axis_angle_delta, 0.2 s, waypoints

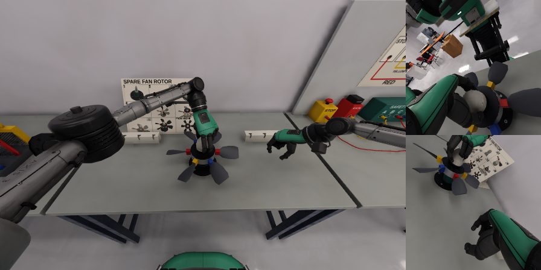R 468 -299 102, -1 0 -100, 70 71 -1, 20, tips 15 23 124, 16 71 126, 6 44 74, -10 40 66, -21 39 60. L 487 1 135, 0 -1 -100, 90 43 0, 46, tips 16 -15 124, 24 -76 125, 6 -76 125, -10 -43 56, -22 -42 51. Base. Head 0 39. Camera 117 1 536, 73 0 -69, 0 -100 0

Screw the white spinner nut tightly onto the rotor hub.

right position: 0.0 0.0 0.0; rotation: 0.02 0.04 -1.00 0.3; gripper: 2.0; thumb: 0.0 0.0 -0.1; index: 0.0 0.0 -0.1; middle: 0.0 0.0 0.0; ring: 0.0 -0.1 -0.1; little: 0.0 0.0 0.0
left position: 0.0 -0.1 0.0; rotation: 0.98 0.20 -0.04 0.7; gripper: 3.2; thumb: -0.1 -0.8 -0.1; index: 0.0 0.4 -0.1; middle: 0.0 0.4 -0.1; ring: 0.0 0.0 0.0; little: 0.1 0.1 0.1
base: 0.0 0.0 0.0
head: 0.5 -0.1
